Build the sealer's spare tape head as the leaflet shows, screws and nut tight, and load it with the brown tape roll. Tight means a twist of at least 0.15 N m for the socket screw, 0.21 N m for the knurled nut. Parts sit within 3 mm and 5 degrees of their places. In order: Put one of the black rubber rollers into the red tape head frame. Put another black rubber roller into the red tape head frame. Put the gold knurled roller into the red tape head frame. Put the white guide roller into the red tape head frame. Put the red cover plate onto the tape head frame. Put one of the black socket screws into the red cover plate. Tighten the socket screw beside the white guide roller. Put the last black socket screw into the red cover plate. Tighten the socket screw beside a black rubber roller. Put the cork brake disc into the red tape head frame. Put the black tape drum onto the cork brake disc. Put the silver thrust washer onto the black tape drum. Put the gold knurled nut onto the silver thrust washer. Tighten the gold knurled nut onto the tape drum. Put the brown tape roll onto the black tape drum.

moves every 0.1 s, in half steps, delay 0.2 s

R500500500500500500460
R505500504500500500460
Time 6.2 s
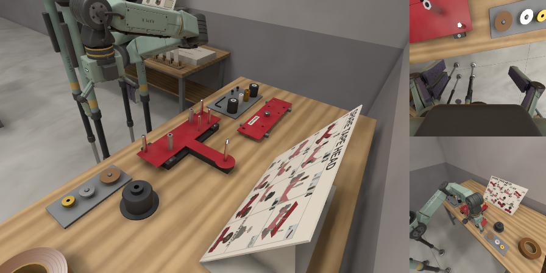C538 R437589394500600500427500432120e491552462

R512500508500500500460
R522500516500498500460
R531500521500498500460
R541500529500498500468
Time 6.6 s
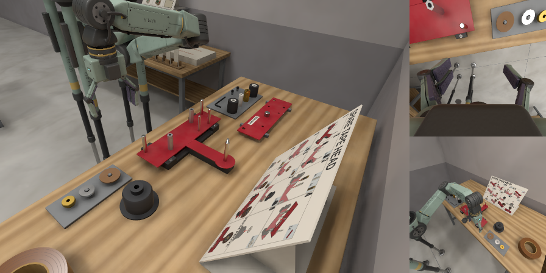C538 R440589396500600500427500431094e493552465

R549500536
R559502544500498500500
R567502546500496500500
R572502550502496501500e518496582
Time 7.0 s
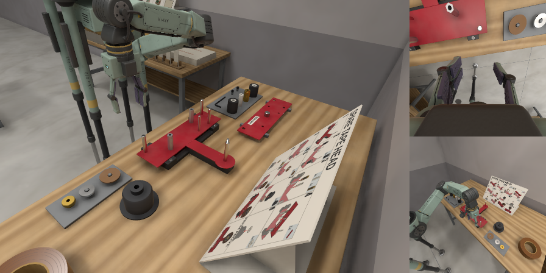C538 R450589404500600499428500430062e498555476

R577500554502496501500e510484592
R576498556501496498500
R574500555501496498500e507508579
R574502555502496501500e496490585
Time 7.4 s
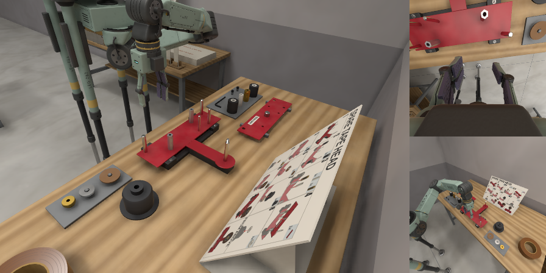C538 R467589415500600499431500428062e501555495

R576500556502496501500
R575500553501496498500
R574502549501496498500e494508561
R575500547500496500500e482482566
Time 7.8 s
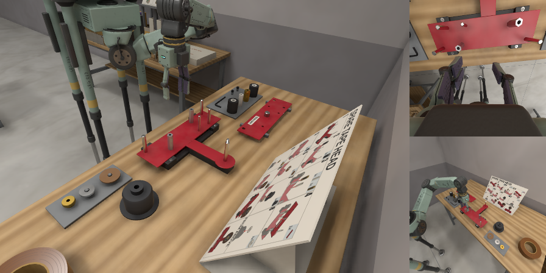C538 R483590428500600500433500426062e501556512

R575498551500496500500
R577500554501496498500
R579502553501496498500e486506546
R579500553503496499500e475480547
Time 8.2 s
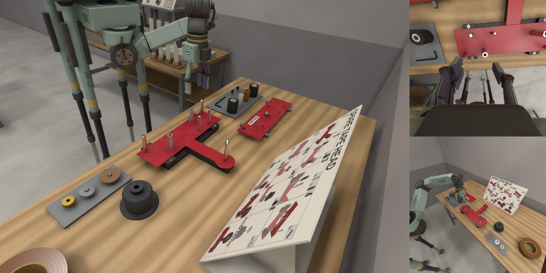C538 R497589437500600499434499424062e499555522

R579496553501494498500
R575500551e486500533
R573508553500496500500
R567518551
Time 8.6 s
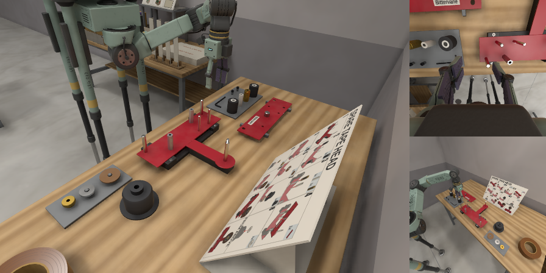C538 R514589449500600500437500422062e495554532

R559530544501496498500
R548540533501496498500
R534544524
R524542517500498500500
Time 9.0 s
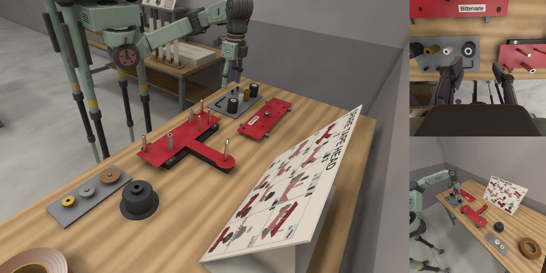C538 R529595460500600500439500420062e494560539

R516536510
R509528505501498498500
R505520504501498498500
hold
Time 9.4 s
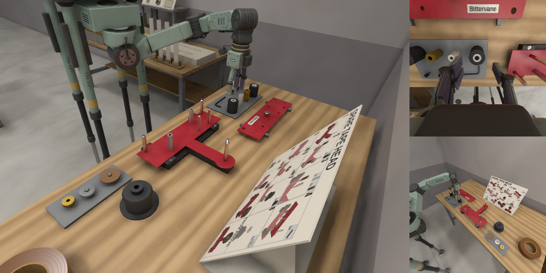C538 R533603463500600500440500420062e494564541

R502504501
R500500500
hold
hold
R500506500
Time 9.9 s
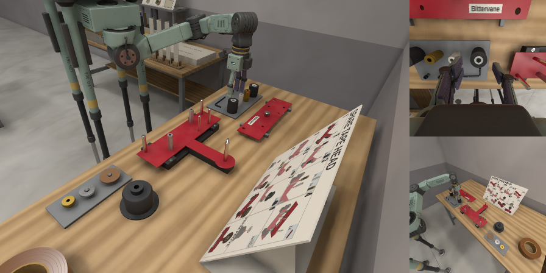C538 R534605463500600500441500419062e494565541

R500514500
R501526498
R503536499
R501542498
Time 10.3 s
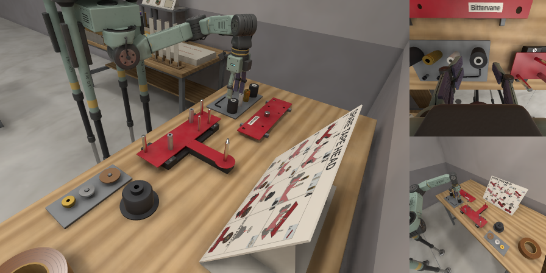C538 R534608463500600500441500419062e494567542

R500540500
R500530500
R501520498
R501512498
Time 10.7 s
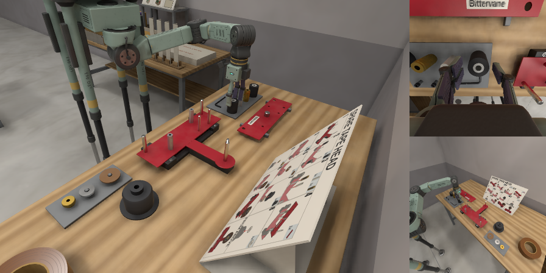C538 R534615463500600500441500419062e495570542

hold
hold
R500500500500500500468
hold
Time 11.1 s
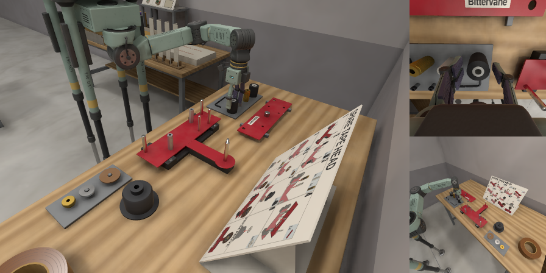C538 R534618462500600500441500419062e495572543

hold
hold
hold
R499500502
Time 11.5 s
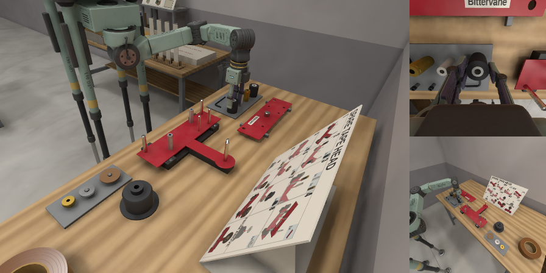C538 R534618462500600500441500419043e495572543

hold
hold
R500490500
R500478500
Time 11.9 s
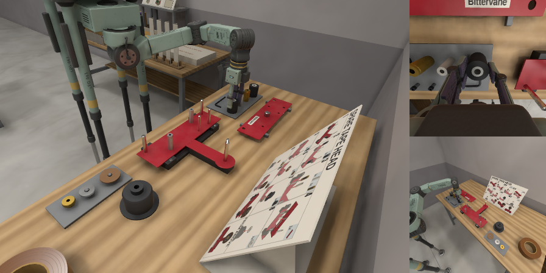C538 R534618462500600500441500419042e495572543

R499466502
R499458502
R498446499
R497434497
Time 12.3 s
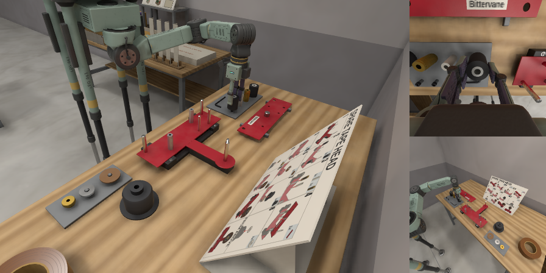C538 R534613463500600500441500419042e495570542

R496426494
R491420489
R474432472
R456450457
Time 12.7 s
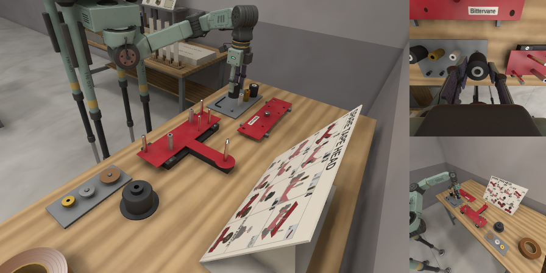C538 R533595461500600500441500419042e494560539

R443470444e502468469
R437488438
R437498436
R436500434
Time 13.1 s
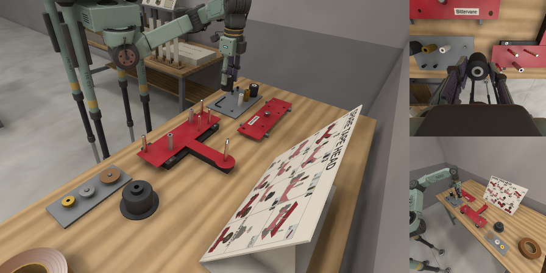C538 R521588450501600500441501419042e495554532

R438498434
R434498435
R434500435
R435502437e503480448
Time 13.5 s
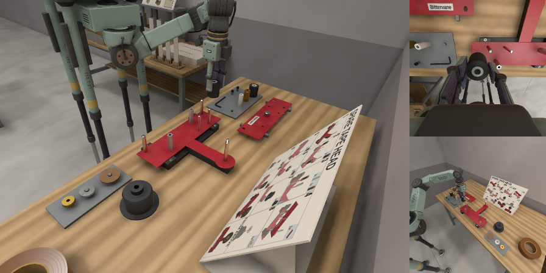C538 R509588437500600500441500419042e496552525

R435502437
R437502438
R437502436
R436500435
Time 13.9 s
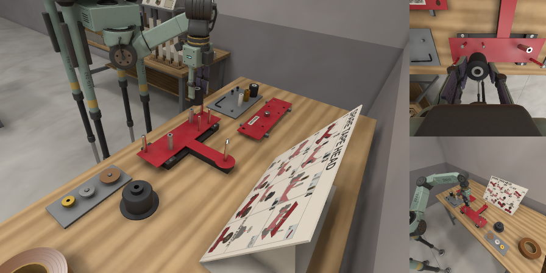C538 R495588423500600500441501419042e497548513

R433498437e505508425
R433498437
R433500437
R431500436
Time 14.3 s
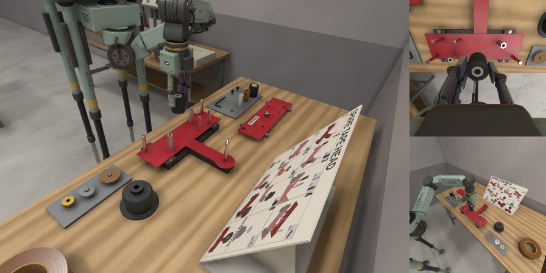C538 R480588409500600500441500419042e498546498

R434500439
R441502444
R451502451e489512439
R461506461e496528446
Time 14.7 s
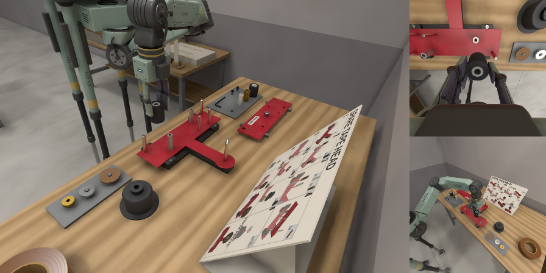C538 R466589396500600501441501419042e495545481

R473516474
R484524486
R494520494
R499514497
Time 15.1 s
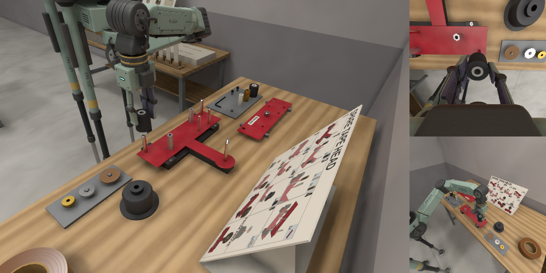C538 R459591388500600500441500419042e493548470

R500508500
R500502500
hold
hold
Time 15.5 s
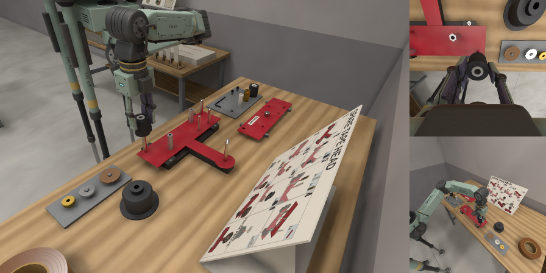C538 R458594387500600500441500419042e494550469

hold
R500504500
R501508498
R503510499
R500508500
R500510500
R500512500
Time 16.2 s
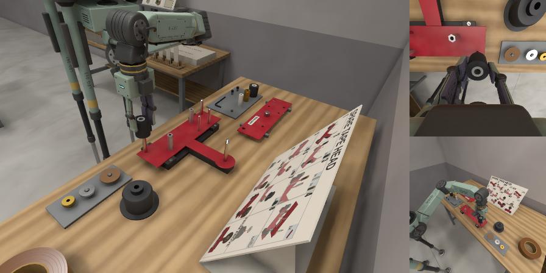C538 R458595387500600500441500419042e494551469

R502512501
R502510501
R500510500
R500510500
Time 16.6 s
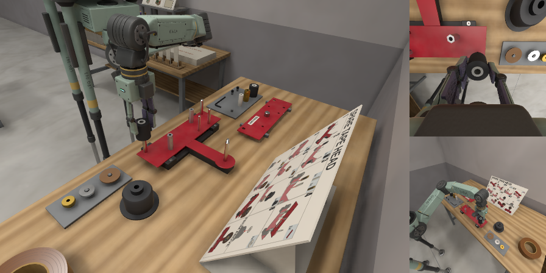C538 R458598387500600500441500419042e494552469

R500510500
R500510500
R499510502
R499508502
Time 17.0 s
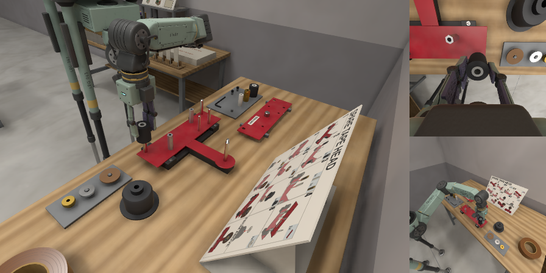C538 R458600387500600500441500419042e495553469

R500508500
R500510500
R500512500
R500510500
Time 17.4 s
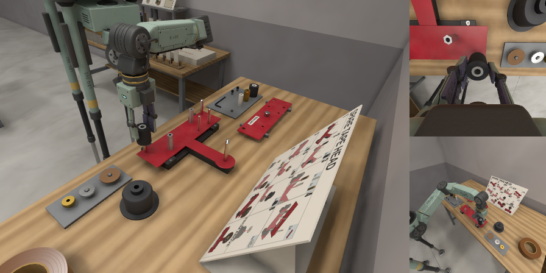C538 R458603387500600500441500419042e495554469

R500510500
R500512500
R500512500
R500510500
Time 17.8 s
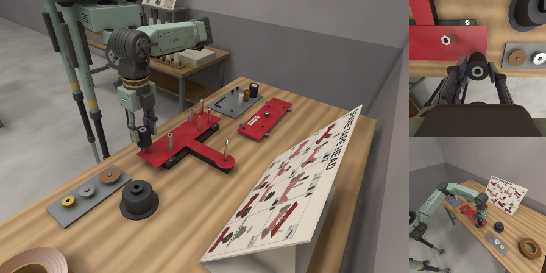C538 R458605387500600500441500419042e496555469

R499508502
R499508502
R499510502
R499512502
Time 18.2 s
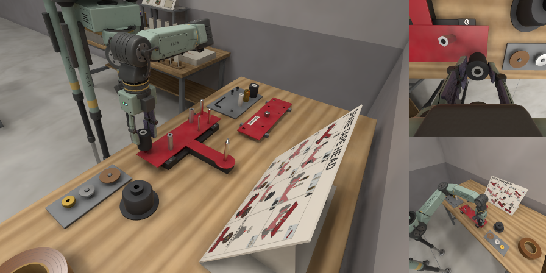C538 R458607387500600500441500419042e496556469

R500512500
R500512500
R502512501
R502510501
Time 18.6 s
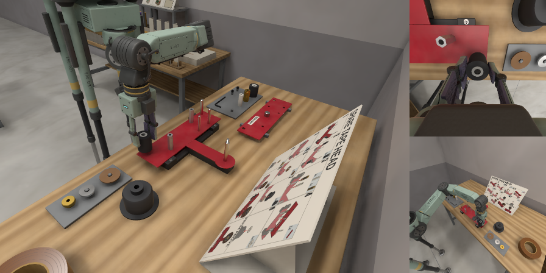C538 R458610387500600500441500419042e497557469

R502508501
R502510501
hold
hold
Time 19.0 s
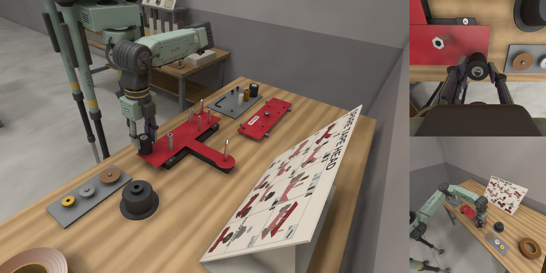C538 R458612387500600500441500420042e497558469

R500502500500500500520
hold
hold
hold
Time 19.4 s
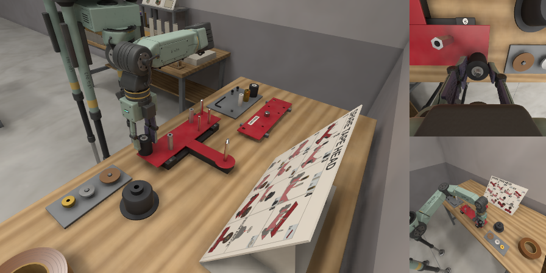C538 R458612387500600500441500419044e497559469

R500500500
hold
hold
hold
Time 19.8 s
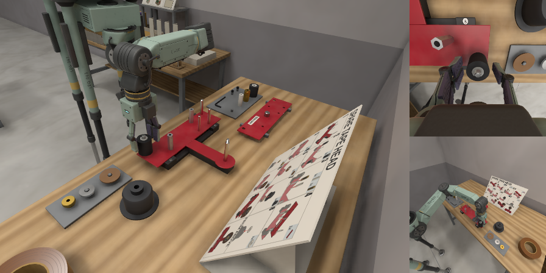C538 R458613387500600500441500419062e497559469

R500490500
R500478500
R500468500
R500460500
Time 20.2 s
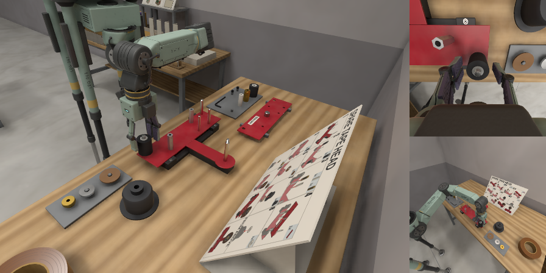C538 R459610387500600500441500419062e497558469

R500448500
R504440508
R522448529
R542462550
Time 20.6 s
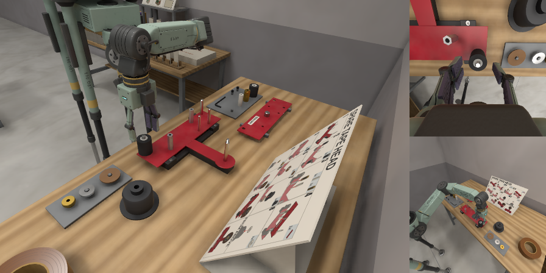C538 R459599388500600500441500420062e495553470

R555480561500496500500
R562494566502494501500
R564502566502492501500
R564502566500492500500
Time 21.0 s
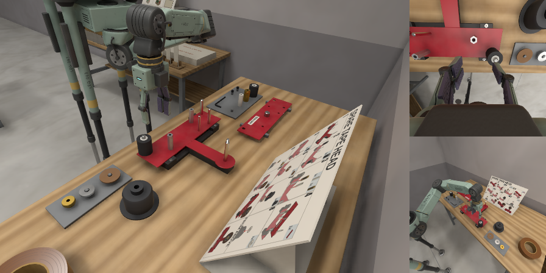C538 R470594401500600500443500418062e499552484

R564502571500492500500
R561502568502492501500
R564502566503490499500
R564502566503490499500
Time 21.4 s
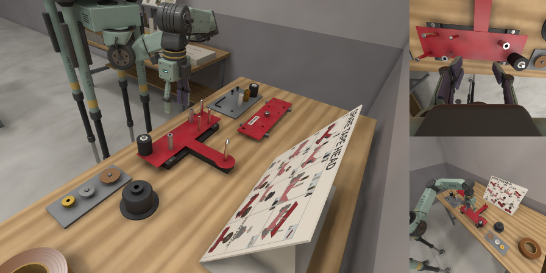C538 R484594416500600499448499415062e502556502

R562500566502492501500
R564498566500492500500e492508567
R566498567501490498500e482488572
R565500569501490498500e474476569
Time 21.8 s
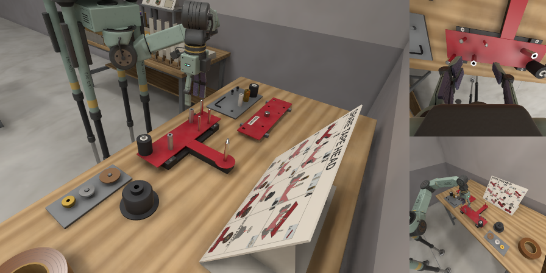C538 R496595428500600500453499412062e502558513

R563500568502492501500
R561498568502492501500
R563498568500492500500
R563498568501492498500
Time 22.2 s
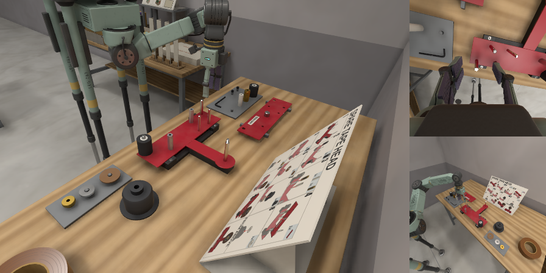C538 R512594445500600500460500408062e496557531

R563500568501490498500e479500543
R562500566500490500500e469476540
R561498568500492500500
R564498571501490498500e481492531
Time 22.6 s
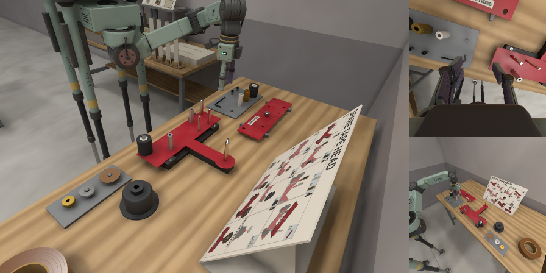C538 R525594460499600499466499406062e492557541

R564500571503490499500
R561500568503492499500
R561502568500492500500
R560500565500492500500
